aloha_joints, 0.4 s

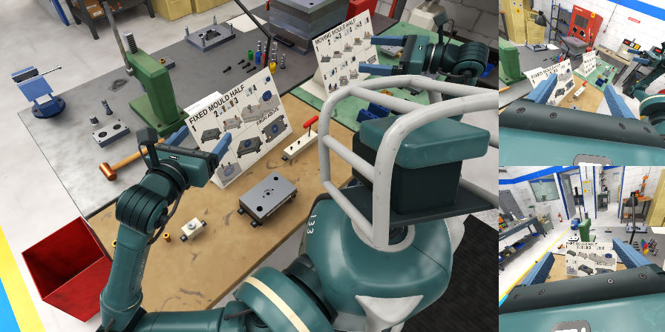R joints 15 64 65 135 -80 89 14, 302 -358 533, 93 34 -16, 36 -93 8, 110. L joints 60 42 -9 130 -88 71 18, 379 102 514, 44 -88 -17, -88 -46 10, 88. Torso joints 465. Base. Camera -10 322 948, 48 -41 -77, -68 -73 -3
[1.042, 0.725, -0.156, 2.276, -1.530, 1.245, 0.320, 0.80, 0.263, 1.123, 1.142, 2.349, -1.401, 1.546, 0.236, 1.00, 0.465, 0.000, 0.000, 0.000]

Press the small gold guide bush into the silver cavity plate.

[0.700, 0.810, -0.067, 2.314, -1.569, 1.228, 0.126, 0.34, 0.263, 1.123, 1.141, 2.349, -1.402, 1.546, 0.236, 1.00, 0.465, 0.000, 0.000, 0.000]
